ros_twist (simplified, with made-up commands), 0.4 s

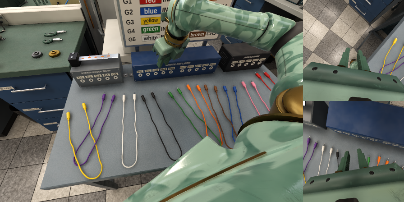R 467 -323 150, 34 0 -94, 0 -100 0, 23. L 466 316 152, 33 1 -94, 1 -100 0, 23. Base. Head -35 53. Camera 140 -42 472, 49 -34 -80, -57 -82 0

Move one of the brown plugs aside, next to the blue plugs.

right_twist: {linear: {x: -0.076, y: -0.090, z: -0.028}, angular: {x: 0.00, y: 0.00, z: -0.35}}
right_gripper: {position: 0.023}
left_twist: {linear: {x: 0.000, y: 0.000, z: 0.000}, angular: {x: 0.00, y: 0.00, z: 0.00}}
left_gripper: {position: 0.023}
cmd_vel: {linear: {x: 0.000, y: 0.000}, angular: {z: 0.000}}
head: {pan: 0.00, tilt: 0.00}
